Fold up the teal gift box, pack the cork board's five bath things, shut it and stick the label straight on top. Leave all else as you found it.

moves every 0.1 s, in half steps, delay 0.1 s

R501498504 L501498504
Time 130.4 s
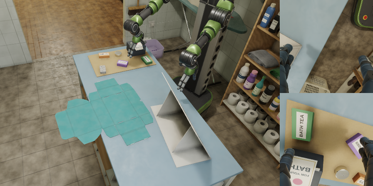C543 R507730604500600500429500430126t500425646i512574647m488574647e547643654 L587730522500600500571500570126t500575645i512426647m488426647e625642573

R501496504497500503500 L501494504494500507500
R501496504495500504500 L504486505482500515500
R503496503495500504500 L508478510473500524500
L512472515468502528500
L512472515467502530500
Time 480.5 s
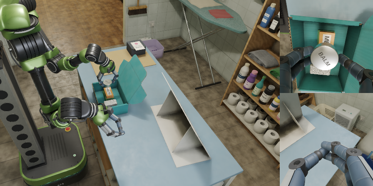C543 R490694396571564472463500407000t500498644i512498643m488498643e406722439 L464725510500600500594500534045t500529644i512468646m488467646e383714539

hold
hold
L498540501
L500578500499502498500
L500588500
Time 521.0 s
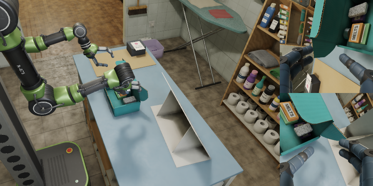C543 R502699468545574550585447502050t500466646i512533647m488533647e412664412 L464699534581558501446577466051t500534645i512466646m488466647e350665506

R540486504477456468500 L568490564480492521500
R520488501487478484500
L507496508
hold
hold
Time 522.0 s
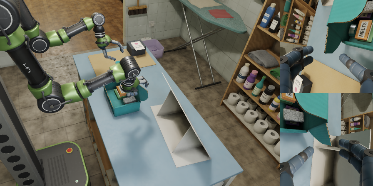C543 R510697469545572554565433536050t500466646i512533647m488533647e418663415 L476698546571570494436561453052t500535645i512466646m488466647e373663518

hold
hold
hold
R509518512496494501500 L503518492492496507500m500501500
R520536522493488503500t500504500i500496500m500496500 L509536486484494513500t500496500i500503500m500503500
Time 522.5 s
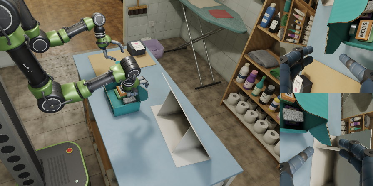C543 R511697469545572554565433536050t500466646i512533647m488533647e418663415 L476698546571570494436561453052t500535645i512466646m488466647e373663518

R526548533t500503499i500497499m500497499 L522548485t500497500m500504500
R526548535496492501500t500503500i500497500m500496500 L532550488490498506500i500502500m500502500
R521542531t500505500i500495500m500494500 L534542493t500494499i500505499m500505499
R514532525m500495500 L526532494t500495500i500505500m500505500
R506520515t500505500i500495500m500495500 L514518497m500505500
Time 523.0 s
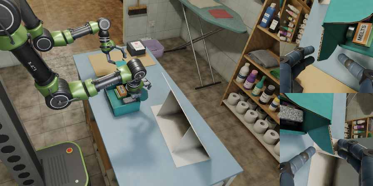C543 R516706475540574554563435542042t500470645i512530647m488529647e425662418 L481707544566574490433553447045t500531645i512469646m488469647e378662520

Rt500505500i500495500m500495500 Lt500496500i500504500m500505500
Rt500505500i500495500m500495500 Lt500496500i500504500m500505500
Rt500505500i500495500m500495500 Lt500496500i500505500m500505500
R499498498t500505500i500495500m500495500 Lt500496500m500505500
Rt500505500i500495500m500495500 L499498498t500496500i500504500m500505500
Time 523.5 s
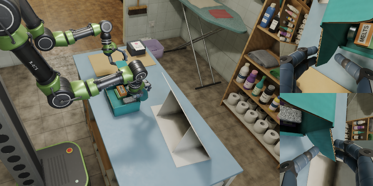C543 R517709477540574554563435542027t500478645i512522647m488522647e426661419 L483710544567574490433553447031t500524645i512475646m488477647e380662520

Rt500505500i500495500m500495500 Lt500496500i500504500m500505500
Rt500505500i500495500m500495500 Lt500496500i500504500m500505500
Rt500505500i500495500m500495500 Lt500496500i500504500m500505500
Rt500505500i500495500m500495500 Lt500496500i500504500m500505500
Rt500505500i500495500m500494500 Lt500496500i500504500m500505500
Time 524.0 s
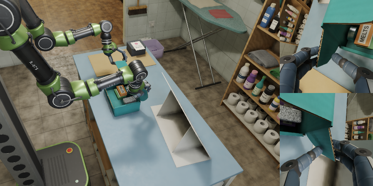C543 R517709477540574554563435542013t500485645i512515647m488515647e426661419 L483710543567574490433553447019t500519645i512481646m488483647e380662520

Rt500505500i500495500m500494500 Lt500496500i500504500m500505500
Rt500499500i500495500m500497500 Lt500496500i500504500m500506499
Ri500495500m500499499 Lt500496500i500504500m500501499
Rt500499499i500495500 Lt500496500i500504500
Rt500505498i500499499m500496498 Lt500496500i500504500m500499500
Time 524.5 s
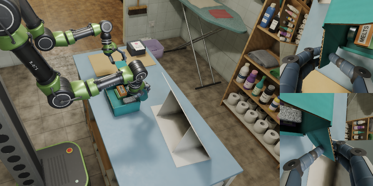C543 R517709477540574554563435542006t500487646i512509647m488511648e426661419 L483710543567574490433553447008t500513645i512486646m488489647e380662520

Rt500509497i500497498m500493498 Lt500496500i500504500
Rt500512496i500495497m500490497 Lt500496500i500505500m500499500
Rt500512495i500494497m500490496 Lt500496500i500505500
Rt500510496m500490496 Lt500498499i500502499m500502499
Lt500495497i500505497m500506498
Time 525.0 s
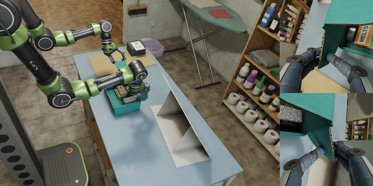C543 R517709477540574554563435542001t500490645i512506646m488510647e426661419 L483710543567574490433553447002t500508646i512490647m488487646e380662520

Lt500491495i500508496m500509497
Li500508496
R497498497503506503500 L497498497496496501500
R486502486520532529500 L489500494471474507500
R473504474536560554500 L481502490444450511500
